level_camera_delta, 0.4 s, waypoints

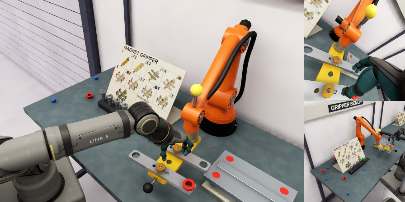R 75 558 485, 0 100 -1, 91 0 42, 54, tips 13 6 105, 18 73 106, 4 72 105. Base. Camera 782, 1 60 80, 100 -1 0

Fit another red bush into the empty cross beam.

R396493634501480501501t500501500i500500500m500499500 B500500500
